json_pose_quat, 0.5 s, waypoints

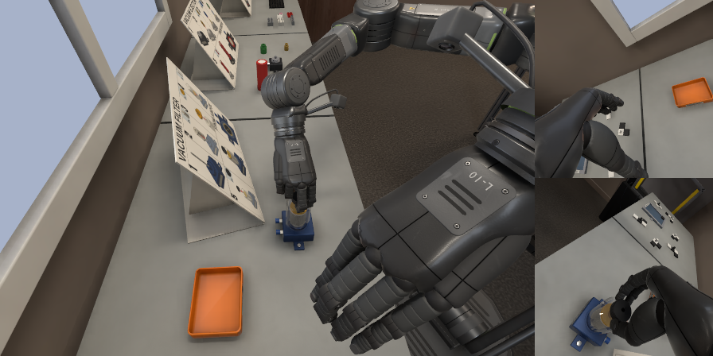R 509 -271 979, 0 0 -100, 27 96 1, 26, tips 16 26 124, 24 66 125, 6 67 125, -9 40 58, -21 40 53. L 583 -15 1200, 0 0 -100, -100 0 0, 96, tips 15 12 123, 21 -106 124, 4 -106 125, -13 -107 122, -28 -104 102. Camera 716 47 1457, -26 -62 -74, -91 42 -3
{"right": {"position": [0.509, -0.271, 0.979], "rotation": [0.002, 0.137, 0.991, 0.002], "gripper": 0.026, "thumb": [0.016, 0.026, 0.124], "index": [0.024, 0.066, 0.125], "middle": [0.006, 0.067, 0.125], "ring": [-0.009, 0.040, 0.058], "little": [-0.021, 0.040, 0.053]}, "left": {"position": [0.583, -0.015, 1.200], "rotation": [0.001, -0.707, 0.707, 0.000], "gripper": 0.096, "thumb": [0.015, 0.012, 0.123], "index": [0.021, -0.106, 0.124], "middle": [0.004, -0.106, 0.125], "ring": [-0.013, -0.107, 0.122], "little": [-0.028, -0.104, 0.102]}}

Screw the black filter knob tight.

{"right": {"rotation": [-0.001, 0.292, 0.956, 0.002], "gripper": 0.011, "thumb": [0.018, 0.059, 0.112], "index": [0.021, 0.049, 0.120], "middle": [0.005, 0.052, 0.119], "ring": [-0.010, 0.042, 0.056], "little": [-0.021, 0.042, 0.051]}, "left": {"position": [0.583, -0.015, 1.201]}}
